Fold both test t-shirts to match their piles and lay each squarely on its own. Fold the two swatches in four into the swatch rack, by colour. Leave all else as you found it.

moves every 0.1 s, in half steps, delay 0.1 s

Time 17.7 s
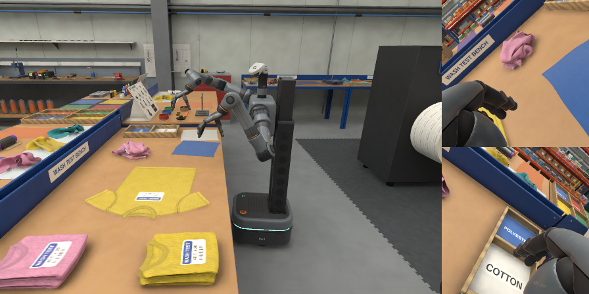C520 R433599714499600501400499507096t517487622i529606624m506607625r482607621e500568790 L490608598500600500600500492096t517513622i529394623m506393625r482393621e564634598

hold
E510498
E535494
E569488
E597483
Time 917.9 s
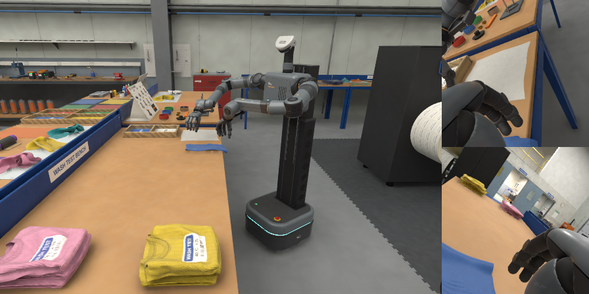C520 R460626681489590458467457416045t517516624i526577625m506578625r485578621e516568793 L512629660509599508555502416045t517484623i526423625m506422625r485422621e596571596

R549492522494516495500 L512496467522482514500e562510474
R548492523495518496500t500499500r500501500 L515496464522482514500t500501500
R548492519494520498500 L515498464522482514500
R551494516494520498500i500501500m500501500 L515500466522482514500i500499500m500499500r500499500
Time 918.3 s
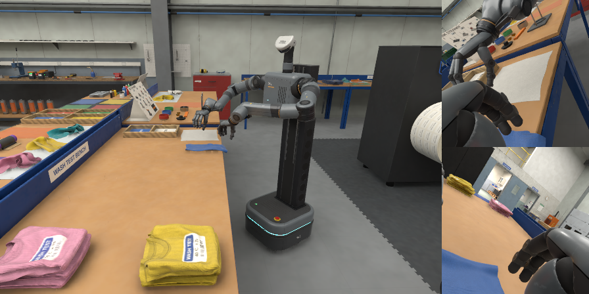C520 R473623685485588455454453424046t517516624i526578625m506578625r485578621e533584804 L515628652494596527565524428046t517484623i526422625m506422625r485422621e613575589

R553498510494520501500 L516502472520480513500
R556502502493520502500t500499500m500501500r500501500 L518504476519480514500t500501500i500499500m500499500
R572508497491522506500m500501500 L521508476515480516500i500499500
R589510492490524507500t500498500i500501500m500501500r500501500 L525514474514480518500t500502500i500499500m500499500r500499500
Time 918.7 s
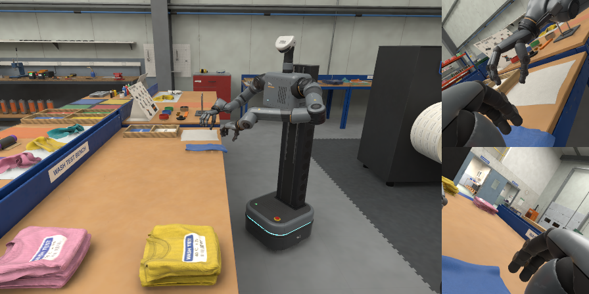C520 R483623686478585453445449433047t517515624i526579625m506579625r485579621e547598804 L517628647481591537571539441047t517485623i526421625m506421625r485421621e624578588

R598512489488524509500r500501500 L526518475514480518500i500499500
R601516486488522509500i500501500m500501500r500501500 L525524476514480518500i500499500m500499500r500498500
R595520484488522509500i500501500r500501500 L523526480513480520500i500499500
R584522481490522507500e681498413 L522528484512480517500
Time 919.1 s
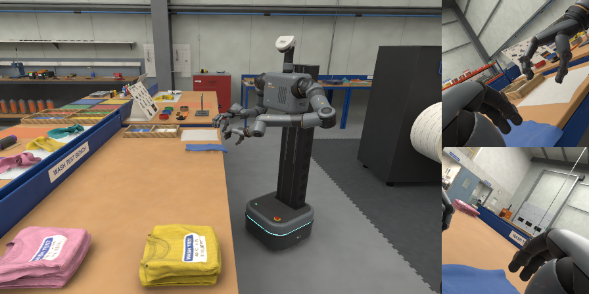C520 R504626684465579451438440449050t517514624i527580625m506580625r484580621e583617792 L522632642462583541572554457050t517487623i527420625m506420625r484420621e638583589

R554514485494514505500e598488456 L516520489507488510500
Re504494511 L505508496502496504500
Re457498540
Re444496545
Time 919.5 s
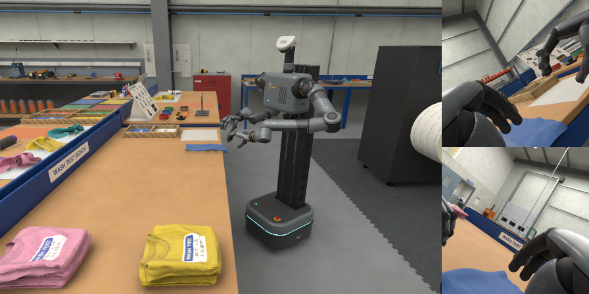C520 R513628681458576451436436457050t517513624i527580625m506580625r484580621e605616783 L525635640454578542571561465050t517487623i527420625m506420625r484419621e646589593

R500502500e441494546
Rt500499500i500501500m500501500r500501500e439492544 Lt500501500i500499500m500499500
R515506494496506502500e493498510 L505508496505494506500
R527516488491516506500e578500456 L505518496510486513500
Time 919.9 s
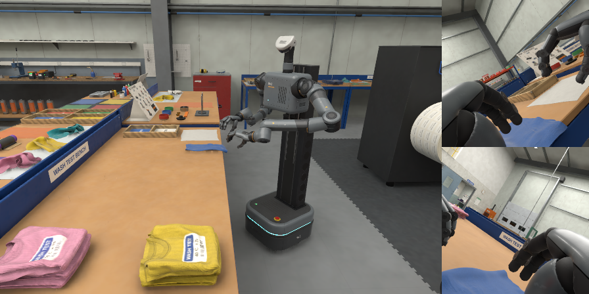C520 R513628681457576451436436457051t517513624i527580625m506581625r484581621e593615792 L525635640453578542571561465051t517487623i527420625m506419625r484419621e646589593

R532522481491518508500e594500438 L507524498509484514500
R525526476494514511500e538504466 L507522498505486514500
R514532475496512509500e487512490 L500524500503490512500
R504536475496512509500e466518495 L492528504503492510500
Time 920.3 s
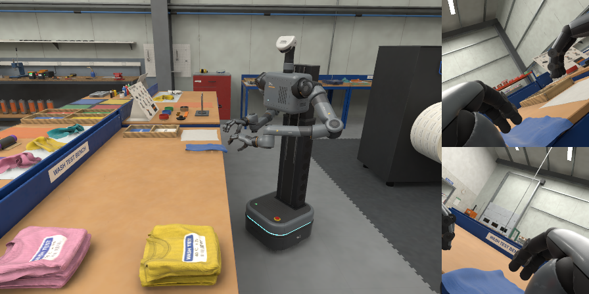C520 R519633677447570453436430468052t517513624i527581625m506581625r484581621e606615784 L526640639441570540567570477051t517487623i527419625m506419625r484419621e653600601

R502538474496512509500e464520488 L491528506503492510500
R507540470496510509500e468522483 L495526504503490510500
R507544468496510509500e469524474 L495526504503490510500
R504546468496510509500e472524467 L488526509503490510500
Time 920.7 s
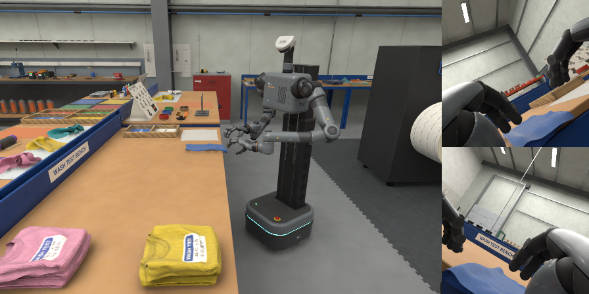C520 R520643670437564456439424478052t517513624i527581625m506581625r484581621e597621780 L524647640433564537563576483051t517487623i527419625m506419625r484419621e655614616

R500542473497510508500 L486524509501492508500
R500534480498508506500 L488518509502494507500
R501520488 L492510507
R502508494
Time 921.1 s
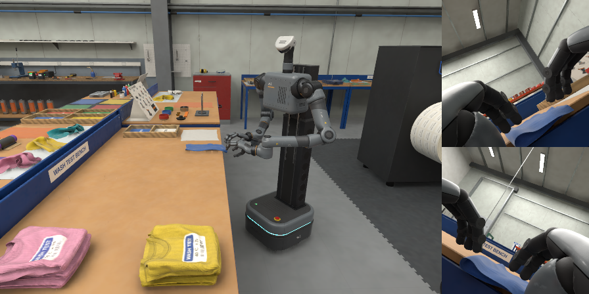C520 R519650666431560459442421483052t517513624i527581625m506581625r484581621e593624774 L521651642428560535560579487052t517487623i527419625m506419625r484419621e654619624

hold
hold
R493500500 L494500501
R487500498e480504500 L489500504
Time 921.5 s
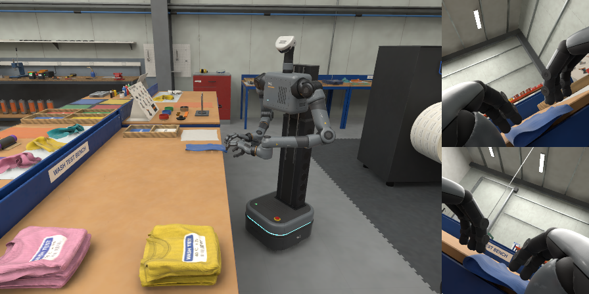C520 R520650666431560459442421482052t517513624i527581625m506581625r484581621e593624774 L521651642428560535560579487052t517487623i527419625m506419625r484419621e654620625

R480502493499500502500e468506499 L482502507499500502500
R476502492500500503500e469508494 L475502506500500503500
R475500494 L474500505500500503500
R478500493500500503500 L476500505
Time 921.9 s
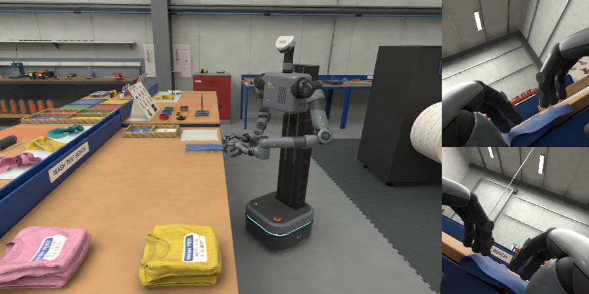C520 R515650664431559458443420482052t517513624i527581625m506581625r484581621e588625773 L516651643427559535559580487052t517487623i527419625m506419625r484419621e650621626

R479500492 L479498504499500502500
R479498494 L482498504500500503500
R481500496499500502500 L482500504500500503500
R482500497500500503500t500501500r500499500 L482500504
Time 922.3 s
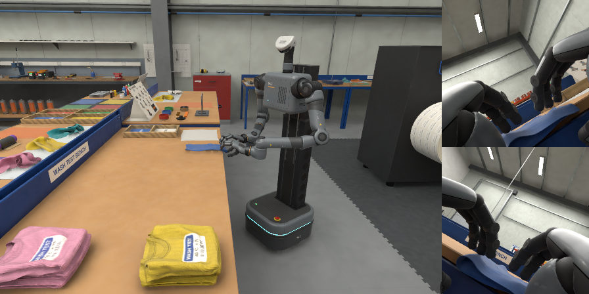C520 R510650663430558458443419483052t517513624i527581625m506581625r484581621e584627771 L512651644426558536557581487052t517487623i527419625m506419625r484419621e646622627

R482498497t500505500i500497500m500499500 L485498504499500502500
R485496496t500502500i500498500m500498500r500498500 L488498503t500499500i500501500m500501500
R487494498499500502500t500503500i500498500 L489498502
R488494499t500508499i500496500m500497500r500498500 L489498502500500503500
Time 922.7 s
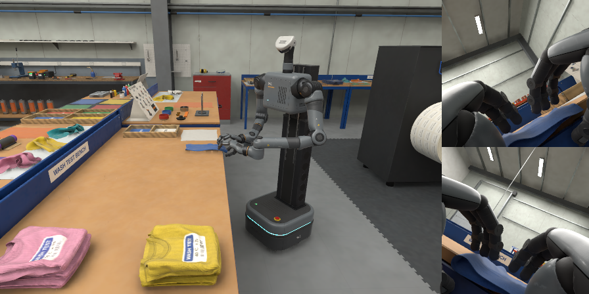C520 R507650662429557459444419482047t517515624i526579625m506580625r484580621e582627770 L508651645426557535556581487051t517487623i527420625m506419625r484419621e642623628

R491494498500500503500t500501500i500499500m500499500 L490498500
Rt500498500m500499500 L494498501
R498498499 L497498500
hold
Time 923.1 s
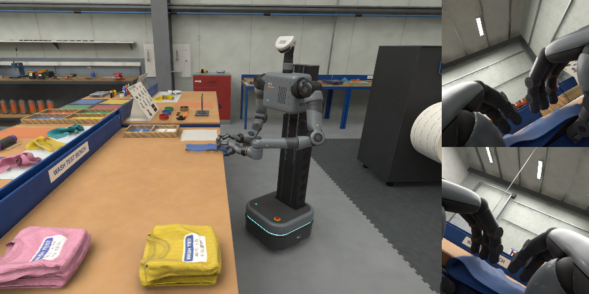C520 R505649662428556459446418483044t517517624i526578625m506578625r485578621e580627769 L507650645425556535555582487050t517487623i527420625m506420625r484419621e641624629

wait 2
R500496503t500502500i500499500r500498500 L501496498t500498500i500501500m500501500r500503500
R502494504t500508499i500496500m500498500r500496500 L502492497t501492500i500504500m500503500r500505500
R502494504t500503500m500496500 L501492498t500496500m500504500
R500494503t500508499i500495500r500496500 L500492500t500492499i500505499m500503499r500505500
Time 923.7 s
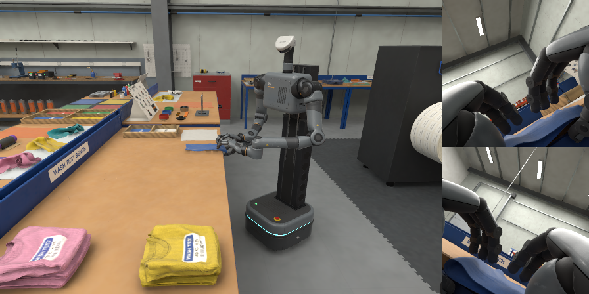C520 R505648662428556459446418483042t517519623i526576625m506577625r485577621e581627770 L507649645425556535556582487046t517484623i526421625m506421625r485422621e641624628

R500494503t500500501i500498500r500498500 L501494498t499500500i500502500m500502500r500501500
R500494503t500502500i500498500m500499500r500495500 L502494497t500497500i500502500r500505500e503494490
R502494504t500505499i500497499m500497499r501494500 L502496497t501488498i499507499m500505499r500505500
R503496502t500507499i500496500 L502496497t500497500i500504500m500504500r500504500
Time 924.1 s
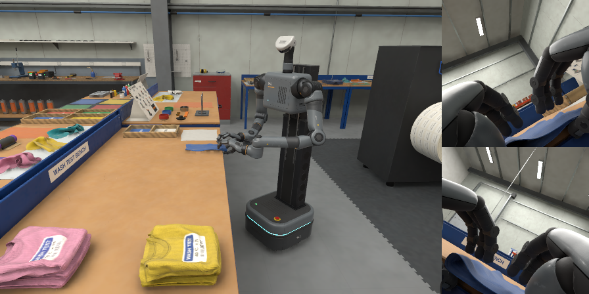C520 R505647663428556459446418482035t517522624i526572625m506574625r485572621e581627770 L507648645425556535555582487038t517480623i526425624m506424625r485426621e641623626

R506496502i500497500m500497500r500497500 L506496499t500498500i500503500m500509500r500504500
R506496502t500504499i500497500m500498500r500498500 L507496500t499498502i500505501m500506501r501506500
R508498503t500500501i500498500m500497501r500496500 L507498500t500492501i499510500m500510500r501510500
R506500502t500504501i499493500m500492500r500495500 L506498499t500491500i499510500m500505500r500504500
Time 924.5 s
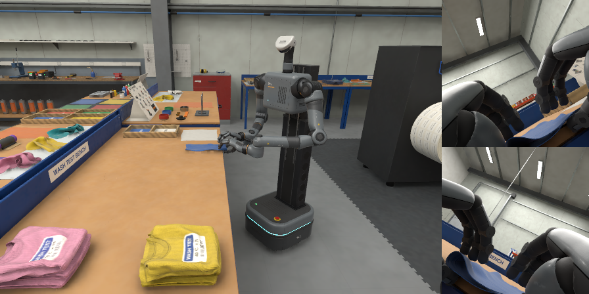C520 R506646663428556459446418483024t517529622i525568624m506570624r486567621e582627771 L508647644425556535556582487025t517474623i526431624m506432625r486432621e642622626

Rt500506501i499491500m500489500r500495500 L504498498t500495500i500505500m500505500r500504500
Rt501509498i500495499m500497499r500498500 Lt501493498i500503499m500502499r500505500
Rt499500500i500499500m500499500r500498500 Lt502482494i499509497m500506498r501507500
Rt500502501i500497501m500496501r500495500 Lt503473488i499515494m500509496
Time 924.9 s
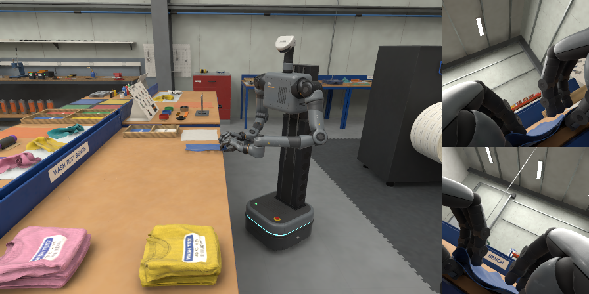C520 R507646663428556459446418483010t517535623i525560624m506561624r486562621e582627772 L509647644425556535555582487009t517465623i525440624m506439624r486440621e643622625

R502498501t499500501i500498501m500496501 L502500501t503475488i499514494m500508497
Rt500504500i500495500m500495500r500495500 Lt503476488i499515494m500508497
R503500500t500505500i499494500m500494500r500495500 Lm500508497r500501500
Ri499494500r500495500 Lt503476488i499516494m500509497r500502500
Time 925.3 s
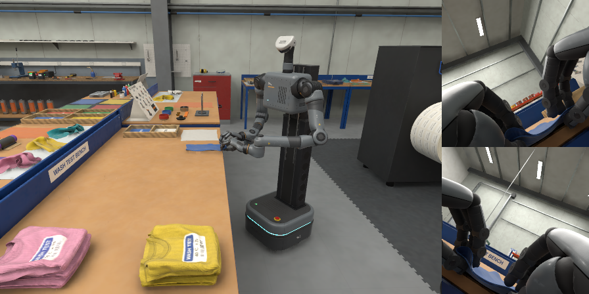C520 R507646663428556459446418483006t517536624i524558625m506558625r487557621e583626772 L509647644425556535555582487000t518458621i524443624m506441624r487445621e643622626

Rt500504500i499494500m500494500r500495500 Lt503475487i499517493
Rt500506499i499493498m500493499r500495500 Lm500509496
Rt500507499m500493499r500495500 Lt504474487i499517493m500509496r500501500
Rt502516495i499490497m500494497
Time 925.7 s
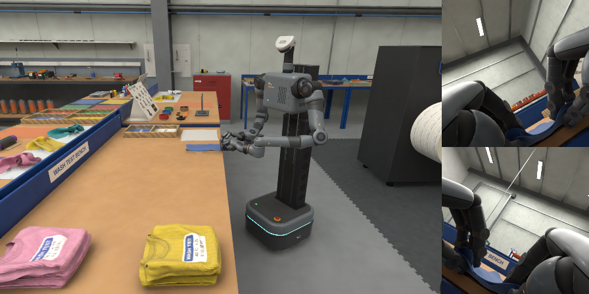C520 R508646663428556459446418483000t516537625i524553626m506553626r487551621e583627772 L509647644425556535555582487000t517458621i524443624m506442624r487446621e643622626

Rt504529488i499483493m500491494
Rt506539481i498476489m500487492 Li499518492m500509496r500501500
hold
hold
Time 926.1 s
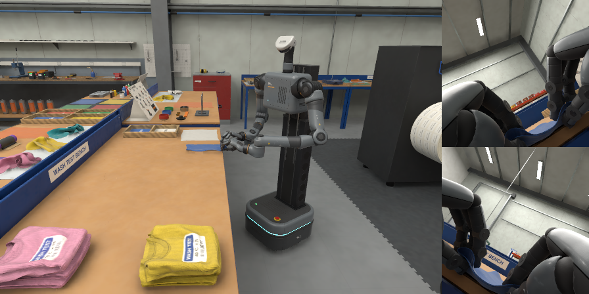C520 R508646663428556459446418483000t516538625i524553626m506553626r487547621e583627772 L509647644425556535555582487000t518458621i524442624m506442624r487447621e643622626

hold
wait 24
Le501508516
Le502516534
L500498500e501520546
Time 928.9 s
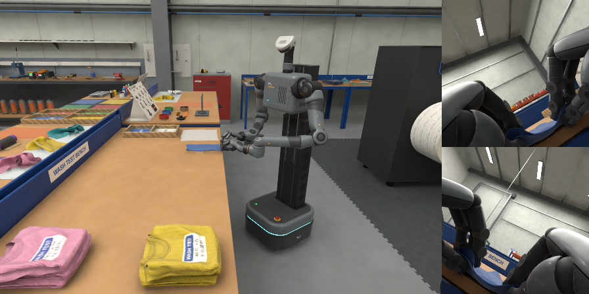C520 R508646663428556459446418482000t516538625i524552626m506553626r487547621e583627772 L509647644425556536555582487000t518458621i524442624m506442624r487448621e644623627

Le500518547
R498494499500500497500 L500494500
R498488499 L498486499500498497500
R497478500501500496500 L498478499500498493500
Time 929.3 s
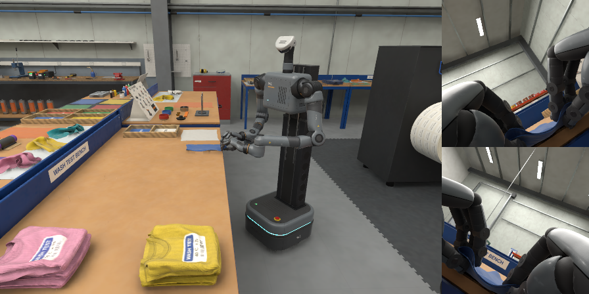C520 R508645663429557458445418483000t516538625i524552626m506553626r487547621e583627771 L509646644425556535555582487000t518458621i524442624m506442624r487448621e643626635

R496468499500500493500 L497470498500500493500
R496464499499500492500e507498498 L494464498500500493500e499480454
R496462499499500492500e493500502 L492462497500500490500e497478458
R493458500502498491500e490500503 L490456497500498490500e494484471
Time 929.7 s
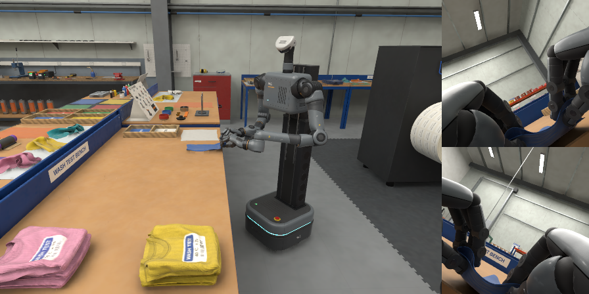C520 R507639663432560458441421483000t516538625i524552626m506553626r487547621e586626771 L509640644428560535560579487000t518458621i524442624m506442624r487448621e644623626

R491454498501496488500e501502496 L488452499501496488500
R484450495502496487500e498504486 L488448496501494488500
R478448493502494487500t506537481e482506484 L483448492502492487500
R473446492501492486500e473508482 L478448489502490487500
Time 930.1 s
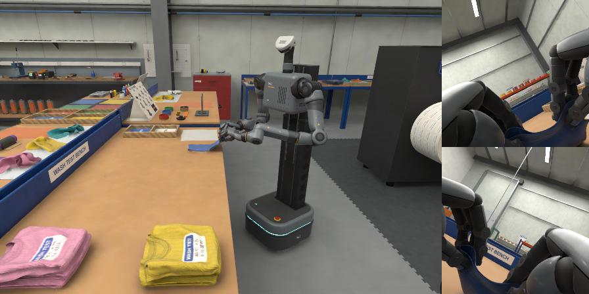C520 R504628662439567457434427480000t516538625i524552626m506553626r487547621e583627769 L506629643433567534568573490000t518458622i524442624m506442624r487448621e640624629

R469444492501494486500e456508482 L475448486501492486500
R467442490502494487500e444508478 L475444486501492486500
R468444489502492487500e442506474 L476442485501492486500
R468446489502492487500e442502471 L478444486501490486500
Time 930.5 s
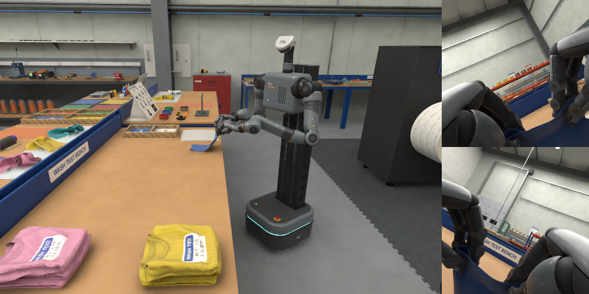C520 R498618660448572455429434476000t516538625i524553626m506553626r487547621e575628766 L501619640438572531575566494000t518458622i524442624m506443624r487448621e633626633

R469446492502492487500e437498470 L480446487501490488500
R472448494504490488500 L480446490503490490500m500509496
R473448492505488486500 L480446493504488488500e452486487
R473448492505488486500 L482448491504486488500e455482484
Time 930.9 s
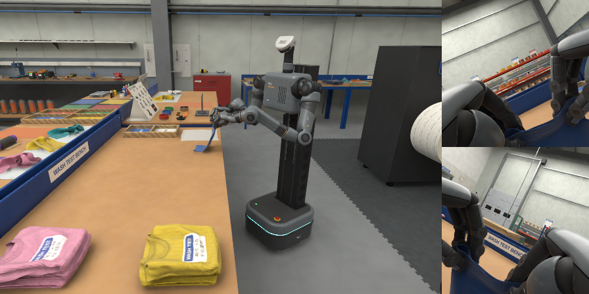C520 R492607658459578453425441469000t516538625i524553626m506553626r487547621e562628760 L497607638443577529581559501000t518458622i524442624m506443624r487448621e622624634

R473448492506488489500 L484448491504484488500e457480478
R472450494506486489500 L484448491504486488500e457474470
R472450494504486488500 L483450492504486488500e456472475
R470450493504488488500 L485450494506486489500e454472485
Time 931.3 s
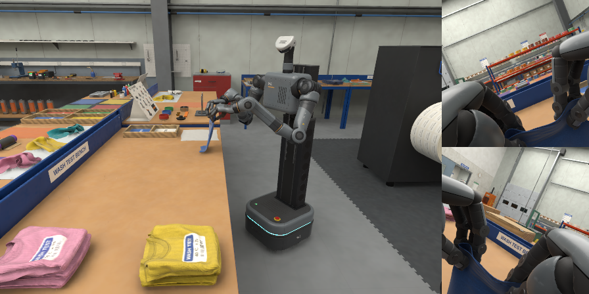C520 R487594655473583452424451458000t516538625i524553626m506553626r487547621e544624752 L493595636449582525586550513000t518458622i524442624m506443624r487448621e610618627

R470450493507488488500 L485448496506486489500e453468480
R472452491507486488500e431462478 L485450496504486488500e456460469
R470454490504486488500e434458481 L485450494504486488500e455460474
R470454490504488488500 L485452494504486488500
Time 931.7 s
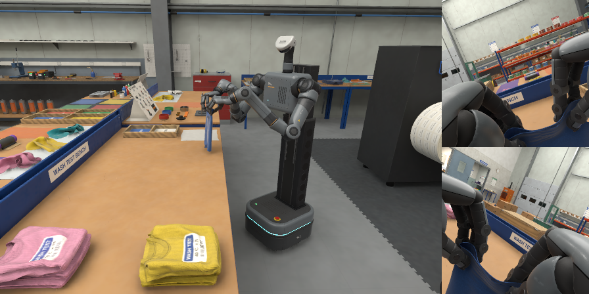C520 R482585653484587453425459449000t516539625i524553626m506553626r487547621e534618747 L490585635453585523588542523000t517458622i524443624m506443624r487448621e602613624

R470454490504488488500 L486452495504486488500
R470452490504488488500 L486452495504486488500
R473454490506486489500 L488454496504486491500e460456487
R479462492504488491500 L492464497503488492500e472460484
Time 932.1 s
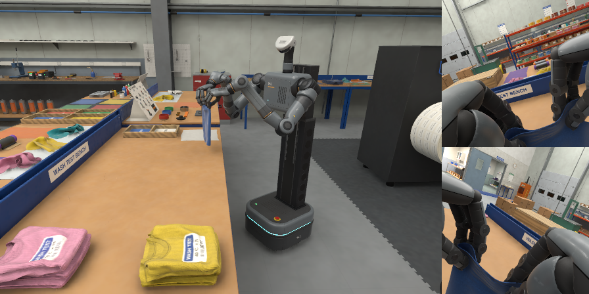C520 R476575651497589455427467440000t516539624i524553626m506553626r487547621e522609740 L487575634458588522588533534000t517458622i524443624m506443624r487448621e592604622

R484472495503492492500 L495474496502492494500
R491484498 L497486498501496496500
L500494500
hold
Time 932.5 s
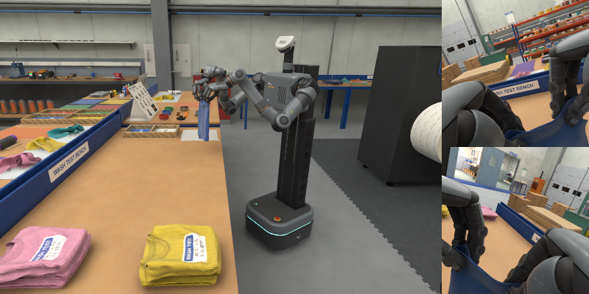C520 R473569649505590457430473434000t516539624i524553626m506553626r487547621e517602736 L486569633461590521587528540000t517458622i524443624m506443624r487448621e587598620

hold
hold
hold
hold
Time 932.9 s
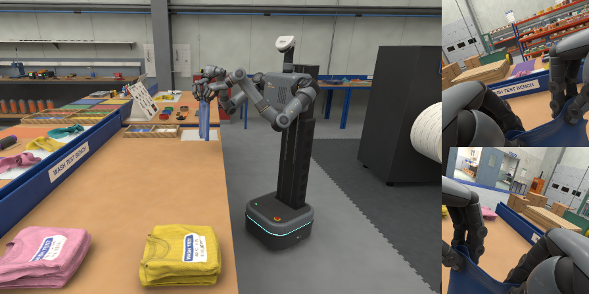C520 R473569649504590457430472435000t516539624i524553626m506553626r487547621e517602736 L486569633461590521587528540000t517458622i524443624m506443624r487448621e587598620

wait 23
B500500498
B500500492
B500500481
R498500503 L499498502 B500500468
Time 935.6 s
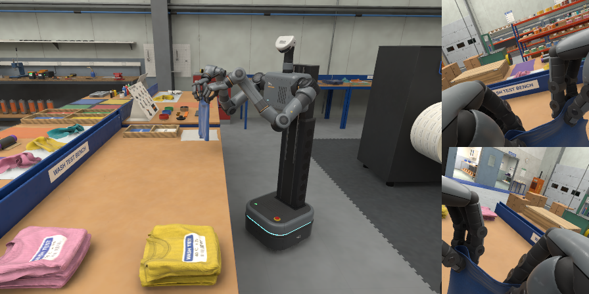C520 R473569650504590457429472435000t516539624i524553626m506553626r487547621e517602737 L485569634461590521587528540000t517458622i524443624m506443624r487448621e586598620

B500500456
R497500508 L498500506 B499500446
B499500438
R500498504 B500500431
